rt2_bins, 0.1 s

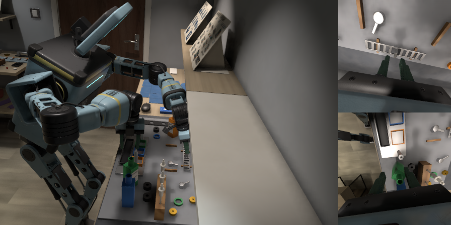R 396 -197 181, 0 1 -100, 95 30 0, 51. L 618 11 73, 26 4 -97, -18 98 -1, 28. Base. Camera 692 -1065 831, -15 87 -47, 97 21 8

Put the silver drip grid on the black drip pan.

0 132 118 126 129 128 129 137 128 128 128 128 128 128 190 128 128 128
